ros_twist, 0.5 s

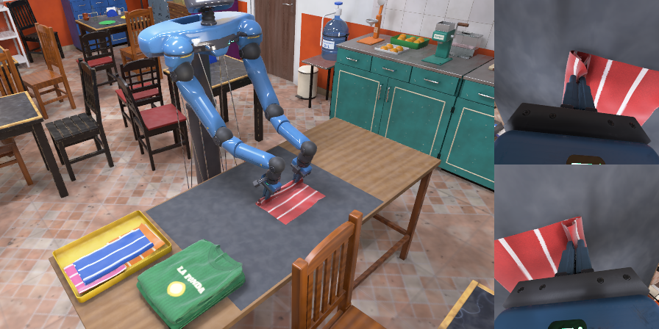R 562 -123 848, -31 0 -95, -95 1 31, 7. L 568 80 847, -31 1 -95, 95 -1 -31, 5. Base. Camera 1590 -1090 1981, -64 53 -56, 66 75 -3

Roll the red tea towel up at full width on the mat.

right_twist: {linear: {x: 0.017, y: 0.000, z: -0.006}, angular: {x: 0.00, y: -0.02, z: 0.00}}
right_gripper: {position: 0.006}
left_twist: {linear: {x: 0.015, y: 0.001, z: -0.007}, angular: {x: -0.01, y: -0.04, z: 0.00}}
left_gripper: {position: 0.007}
cmd_vel: {linear: {x: 0.000, y: 0.000}, angular: {z: 0.000}}
